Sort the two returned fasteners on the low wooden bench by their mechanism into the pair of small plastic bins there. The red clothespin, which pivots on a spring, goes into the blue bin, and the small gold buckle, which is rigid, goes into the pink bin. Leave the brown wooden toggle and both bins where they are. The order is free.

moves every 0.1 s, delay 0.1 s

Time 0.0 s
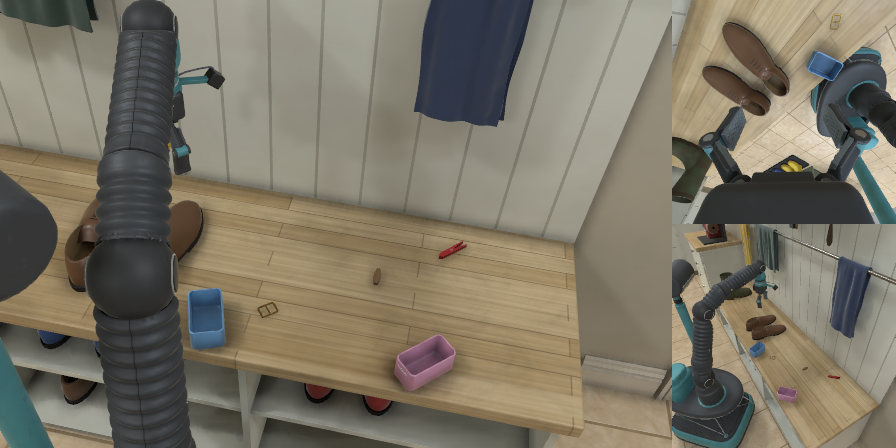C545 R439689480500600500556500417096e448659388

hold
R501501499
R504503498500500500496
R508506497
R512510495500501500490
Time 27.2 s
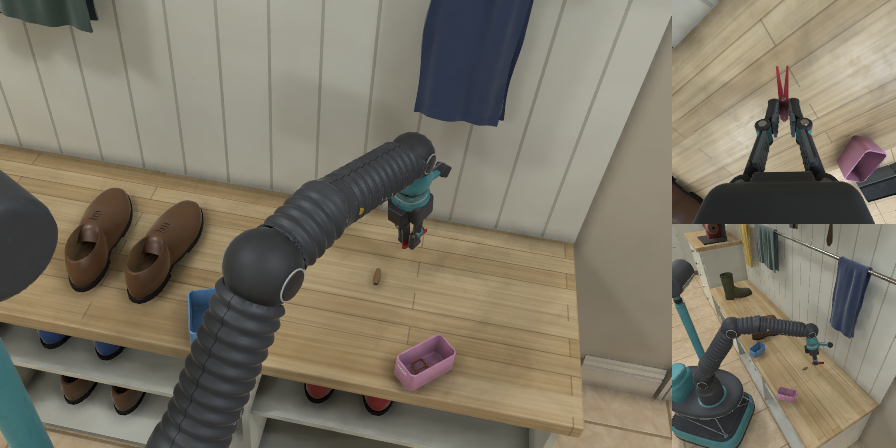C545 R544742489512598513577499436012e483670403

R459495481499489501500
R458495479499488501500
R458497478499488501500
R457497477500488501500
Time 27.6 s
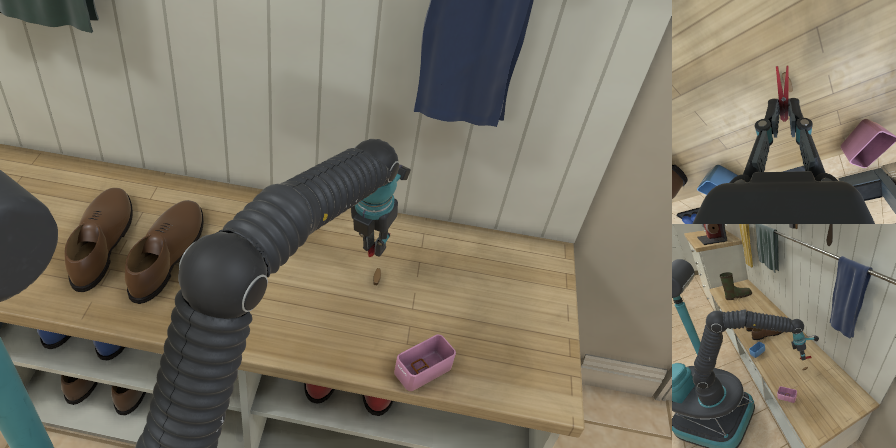C545 R527740481510598515586499450012e472662391

R456497478500488501500
R456496478500488500500
R457498478499488500500
R458499478499488501500
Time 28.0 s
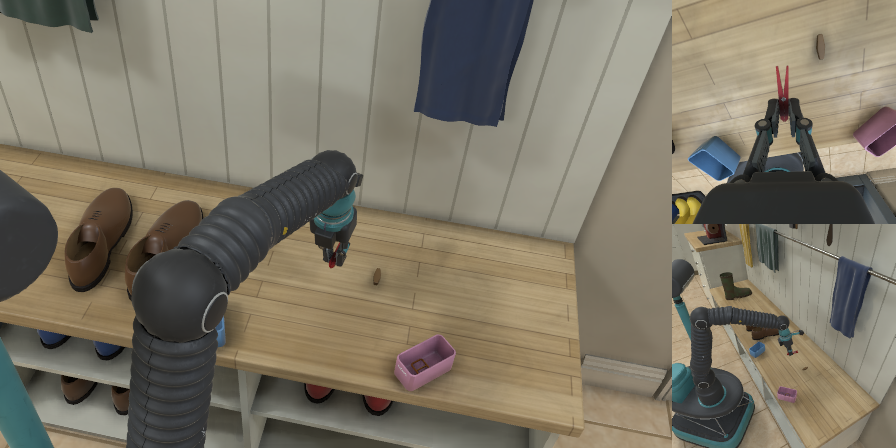C545 R508739472507598517594499466012e462657379

R459500479499488501500
R460501480500488501500
R460503480500489501500
R462503480500490501500
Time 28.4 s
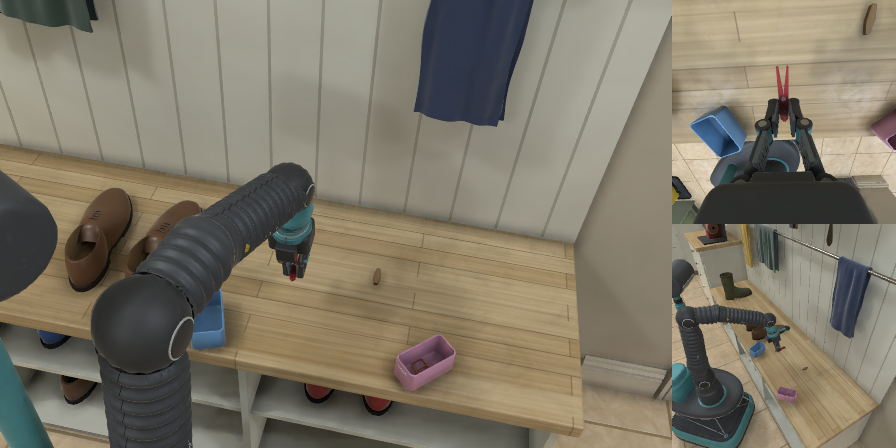C545 R490739463504598517599499483012e455655367

R463502481499490500500
R465503483499490501500
R467505485500491501500
R470505487500491501500
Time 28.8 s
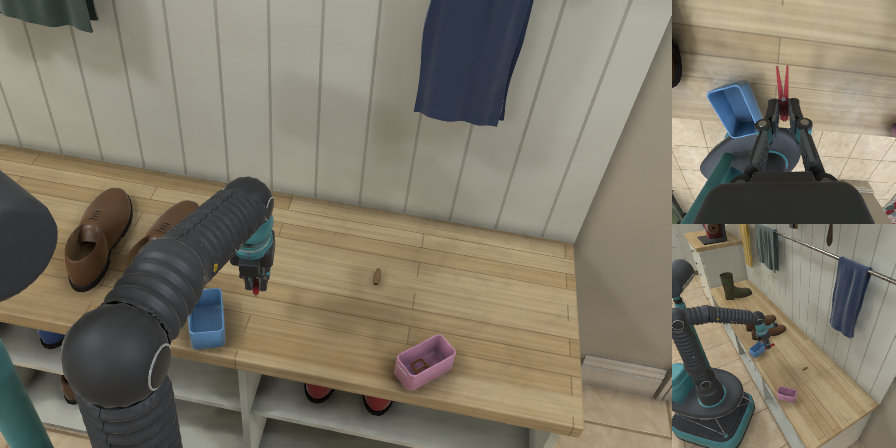C545 R474740456502599517600499498012e451654356

R472505487500492500500
R476505488500493501500
R479506489500494501500
R482507492499494501500
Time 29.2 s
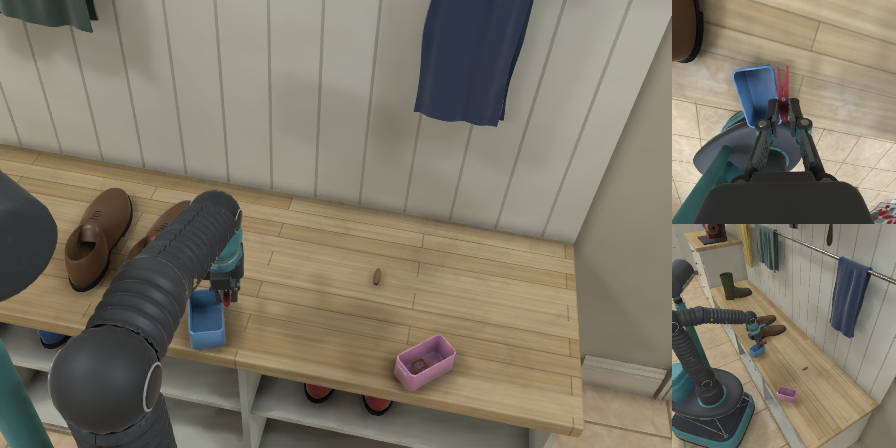C545 R462743450500598518600499510012e450654350

R484508494500495500500
R488508495500496500500
R492506495500497500500
R495504497
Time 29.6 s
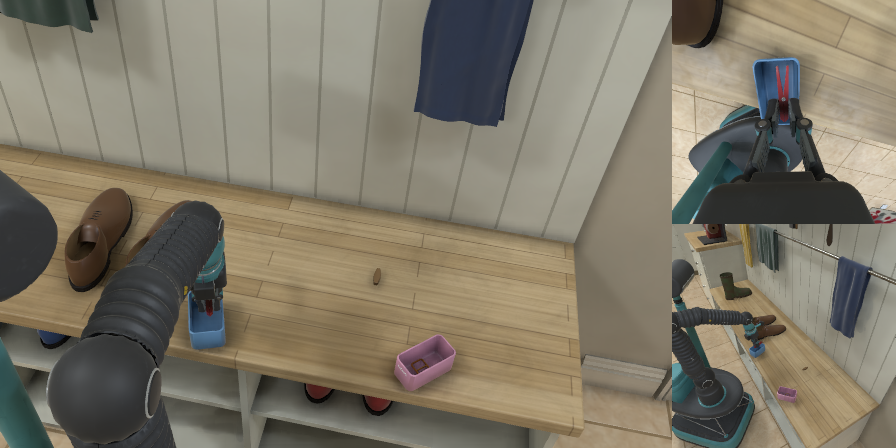C545 R455746448498598517599499517012e451654348

R497503499
hold
R500500500500499500500
hold
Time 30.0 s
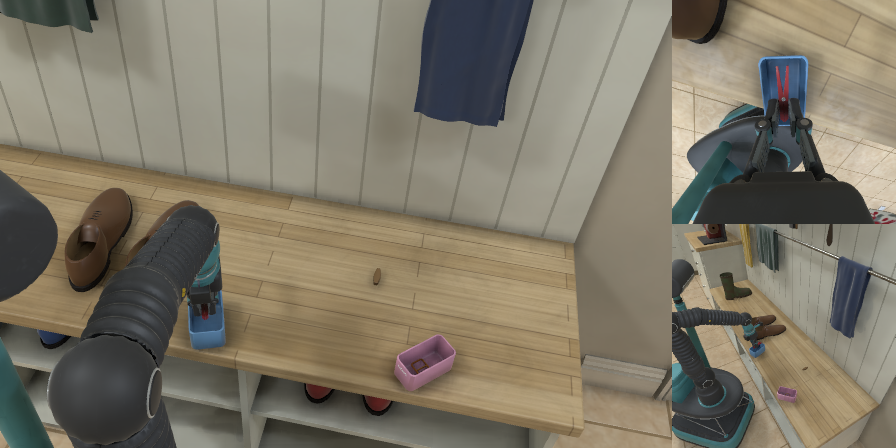C545 R453747447498599517598499518012e451654348

hold
hold
R500502500
R500504501
R500507501
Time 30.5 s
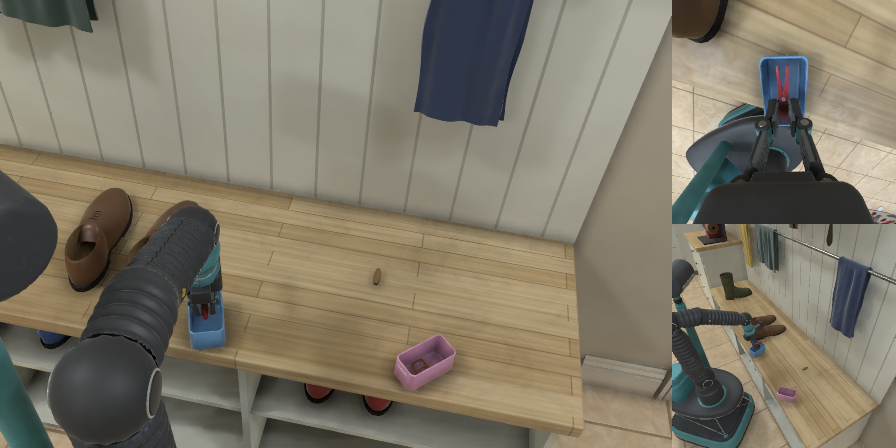C545 R453747447498599517598499519012e451654348

R500511501
R500514501
R500516501
R500517500
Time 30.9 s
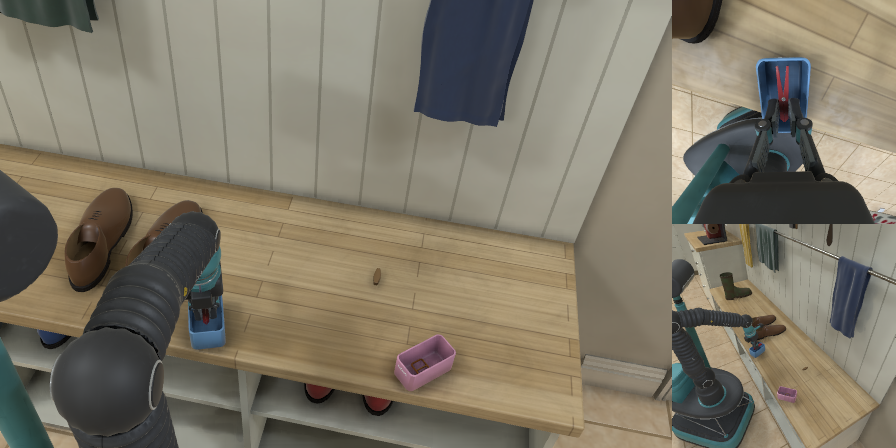C545 R453753447498599517598499519012e451654351

R500516500
R501514500
R501512499
R501508499
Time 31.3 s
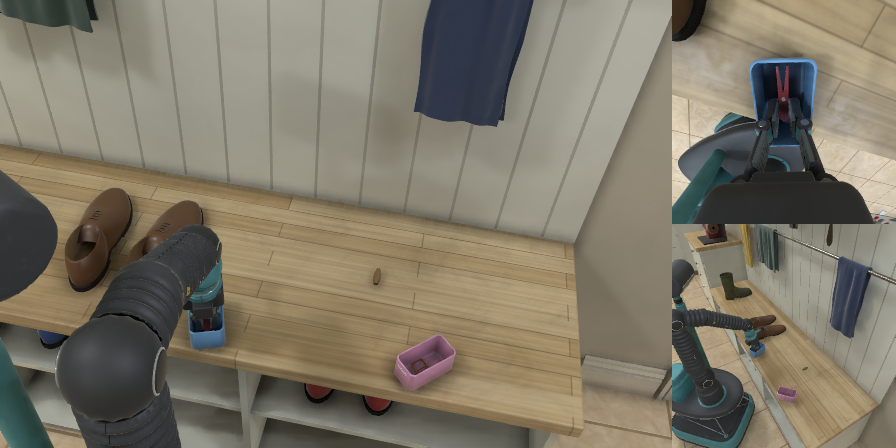C545 R453759448498599517598499519012e451654354

R500505500
R500503500
hold
hold
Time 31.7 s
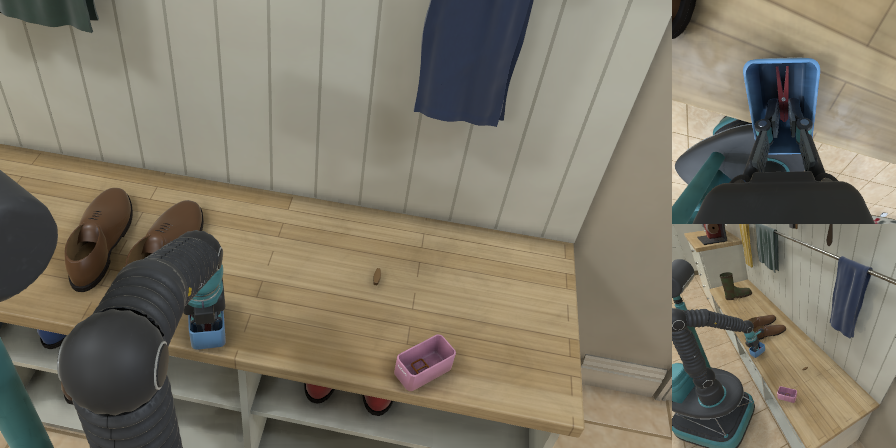C545 R454761447498599517598499519012e451654355

hold
R500499500500500500514
R500499500500500500508
R500500500
hold
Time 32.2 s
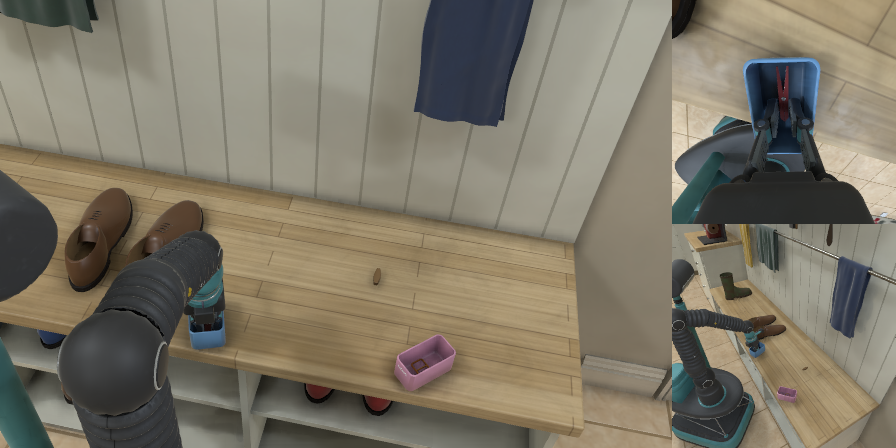C545 R454761447498599517598499519020e451654355

hold
hold
R500499500
R499496500
R499489500
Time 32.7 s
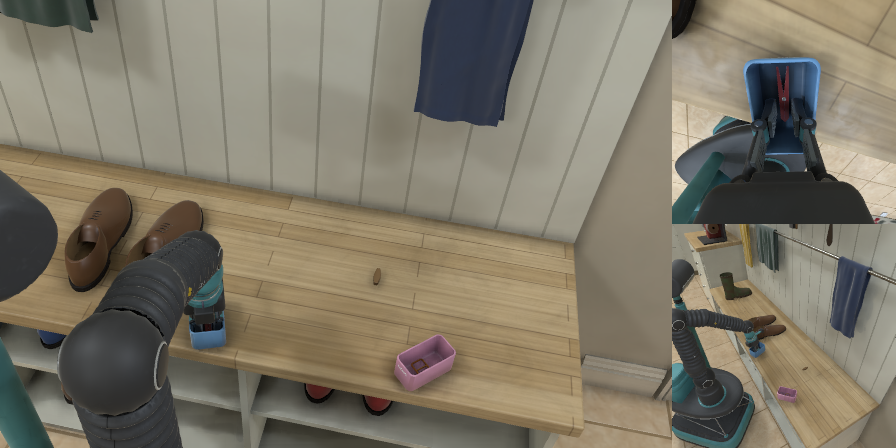C545 R453761447498599517598499519019e451654355

R500483499
R501476499
R500470500
R499466501
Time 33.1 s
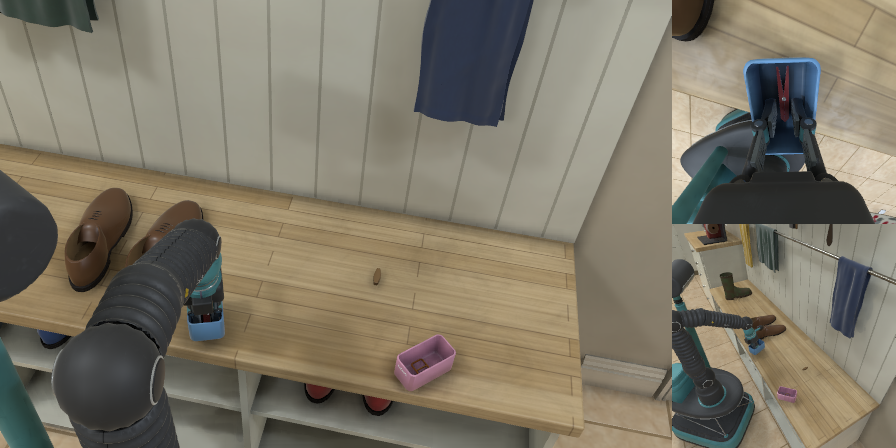C545 R453753447498598517598499519019e451654351

R499463501
R499462502500500500539
R499462502
R499464504500500500540
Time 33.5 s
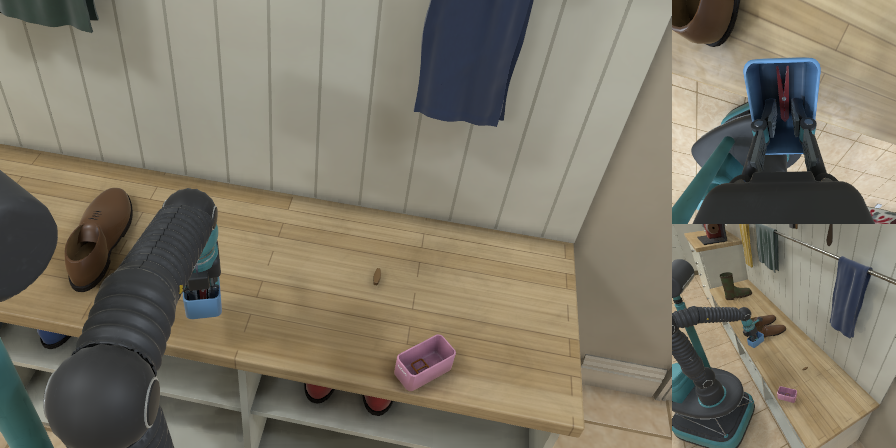C545 R453737448498598517598499519019e451655345

R499466505500500500540
R499470506499500500540
R499475506499500501540
R499482506500500501540
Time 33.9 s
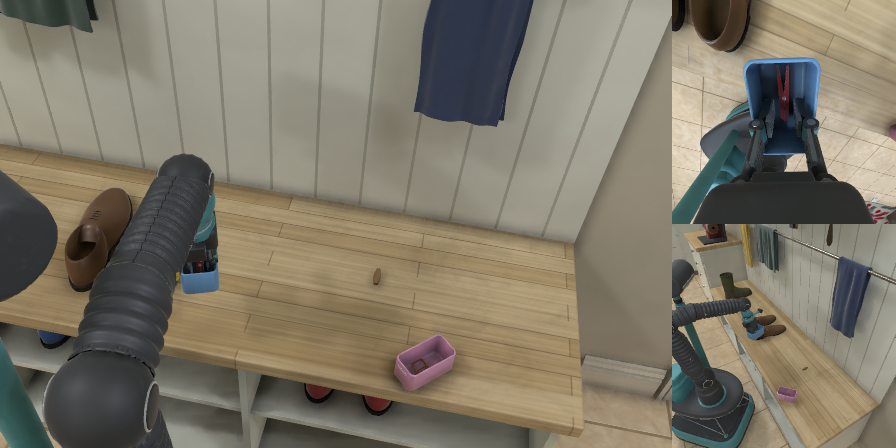C545 R453723450498599517598499519024e451655344

R499488504500500500540
R500493502500500500540
R500497501500500500540
R500500500500500500540
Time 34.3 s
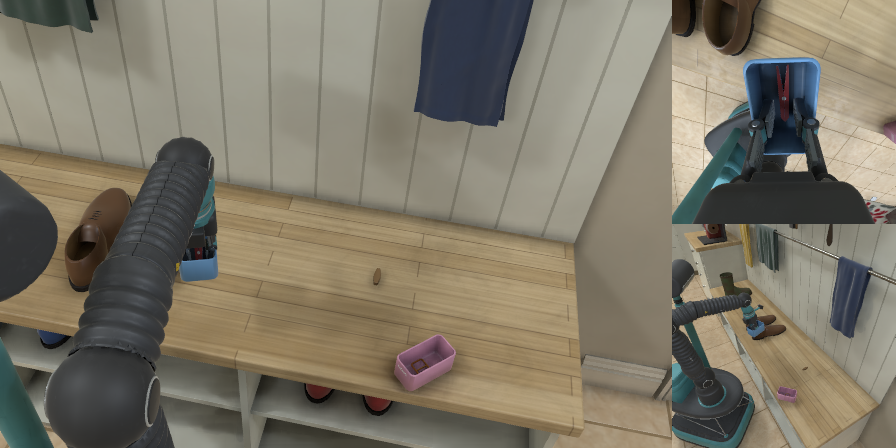C545 R452718451497599517598500519025e451655345

R500501500500500500540
R500500500500500500540
R500500500500500500540
R500500500500500500540
R500500500500500500540
R500500500500500500540
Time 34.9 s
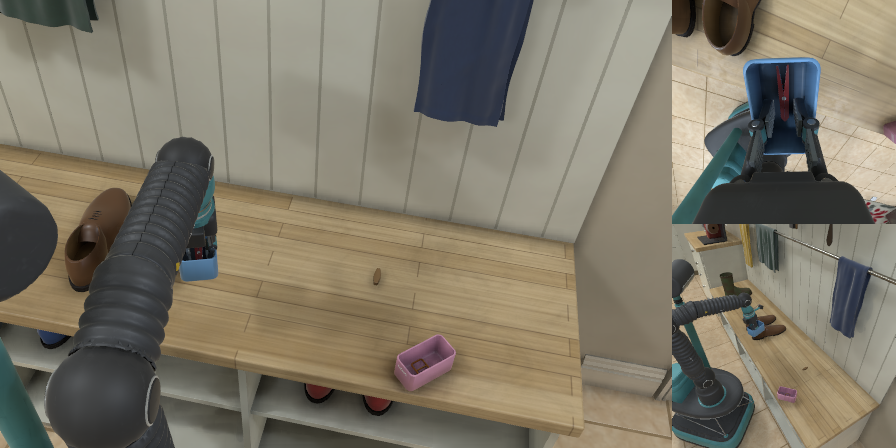C545 R452719451497599517598499519025e451655345

R500500500500500500540
R500500499500500500540
R500500499500500500540
R500499500500500500540
R500499500500500500540
R500501500500500500540
R501502499500500500540
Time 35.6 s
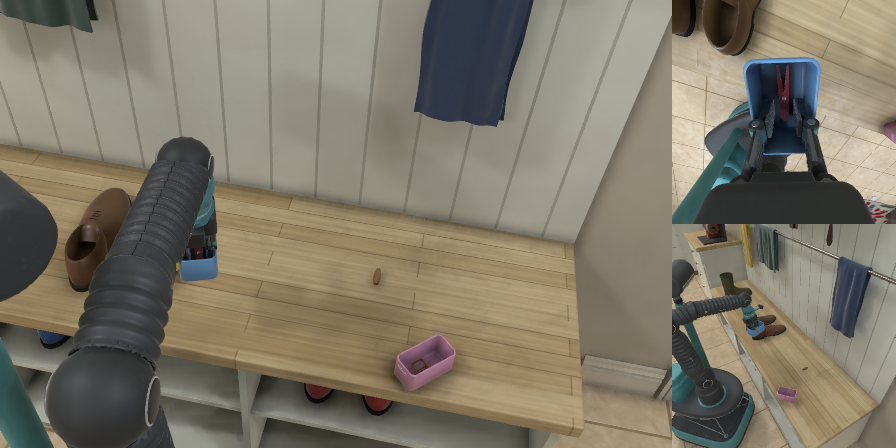C545 R452718451497599517598499519025e451655345

R501504499500500500540
R501507498500500500540
R501511497500500500540
R501514496501500500540
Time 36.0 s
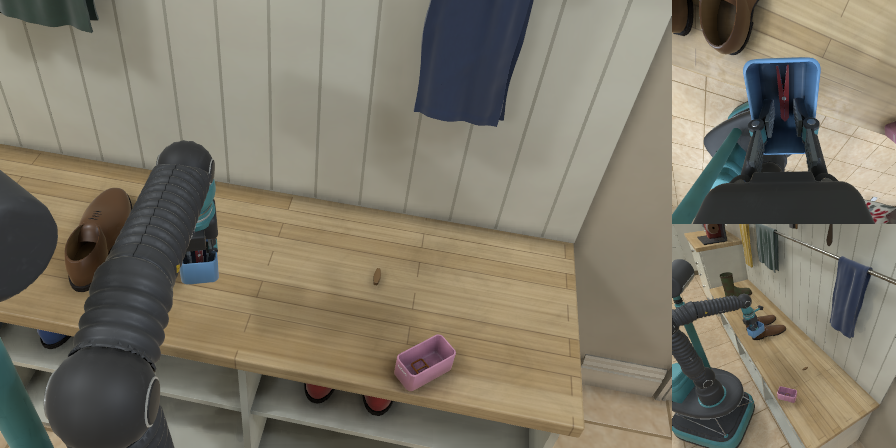C545 R453721451497599517598500519025e451655345

R501516496501500500540
R501518496500500500540
R501521496500500500540
R501524496500500500540
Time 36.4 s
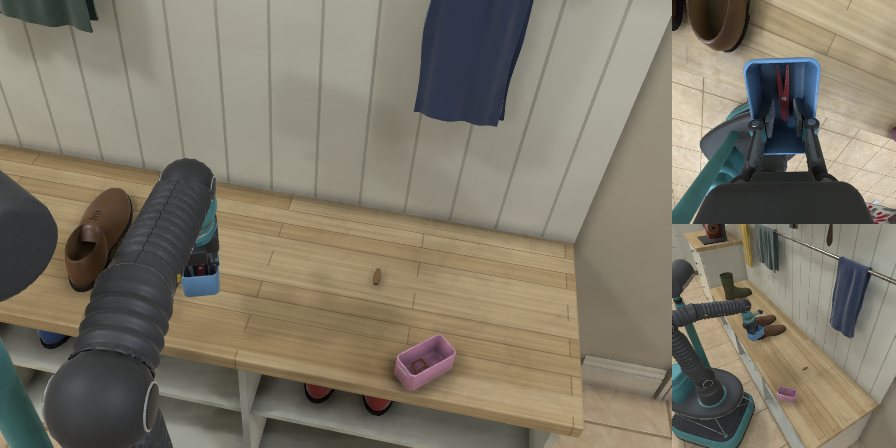C545 R453727449497598517598499519025e451655344

R501525497500500500540
R500525499500500500540
R500525499500500500540
R500525498500500500540
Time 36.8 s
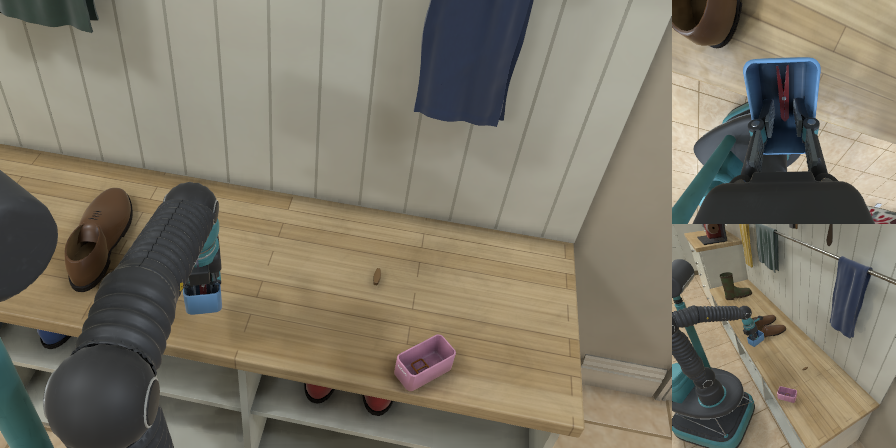C545 R453738448497598517598499519025e451655345

R501525498500500500540
R501524498500500500540
R500523498500500500540
R500522499500500500540
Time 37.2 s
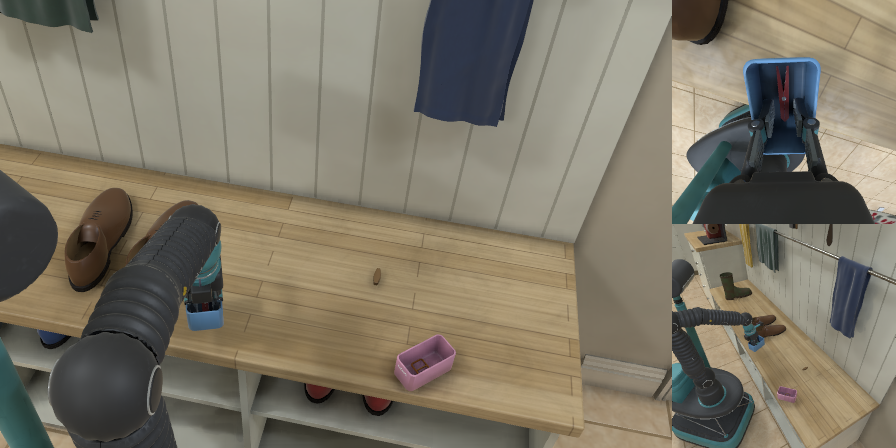C545 R453749447497599517598500519025e451654349

R501520500500500500540
R501517500500500500540
R500515499500500500540
R499512499500500500540
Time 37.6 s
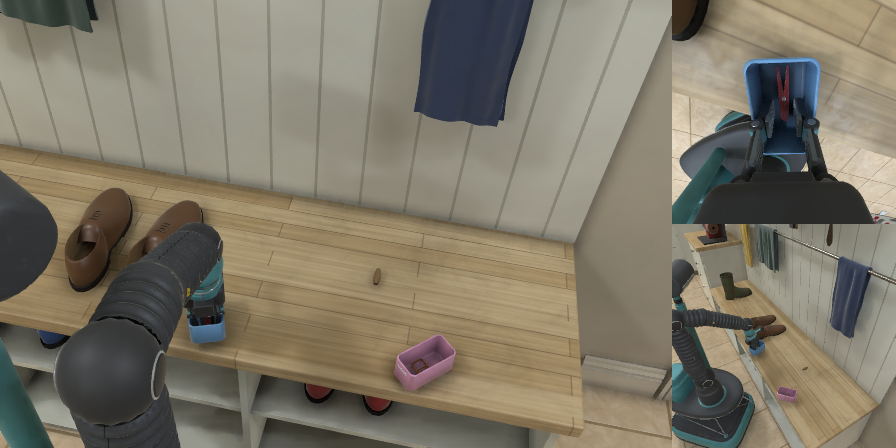C545 R454757447497599517598500519025e451654353

R499507500501500500540
R500504500501500500540
R500503500500500500540
R500501500500500500540
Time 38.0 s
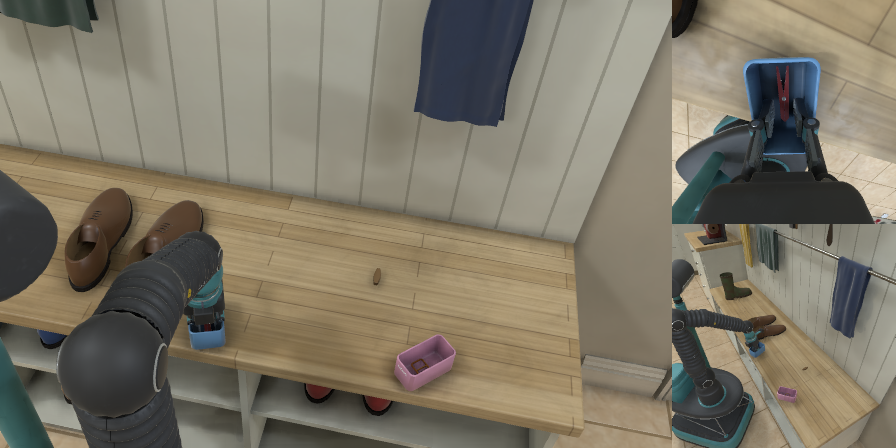C545 R453761447497598517598499519025e451654355

R500501500500500500540
R500501500500500500540
R500501500500500500540
R500501500500500500540
R500501500500500500540
R500501500500500500540
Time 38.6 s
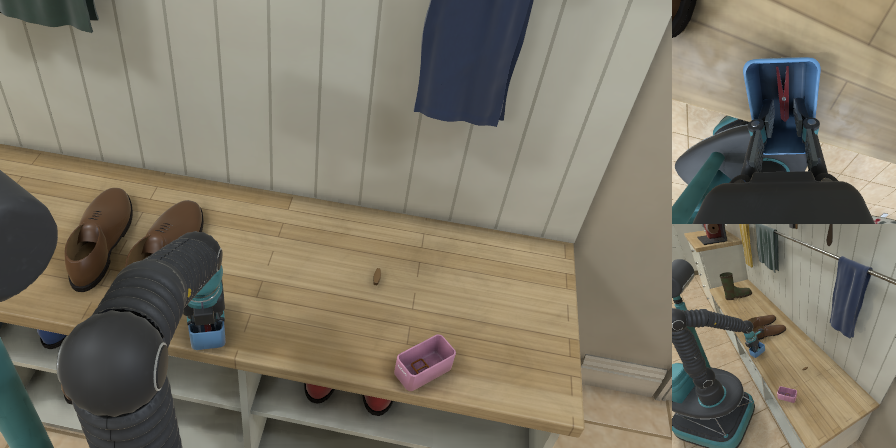C545 R453761447498598517598499519025e451654355

R500501500500500500540
R500501500500500500540
R500501500500500500540
R500501500500500500540
R500501500500500500540
R500501500500500500540
R500501500500500500540
R500501500500500500540
R500501500500500500540
R500501500500500500540
R500501500500500500540
R500501500500500500540
R500501500500500500540
R500501500500500500540
R500501500500500500540
R500501500500500500540
R500501500500500500540
R500501500500500500540
R500501500500500500540
R500501500500500500540
R500501500500500500491
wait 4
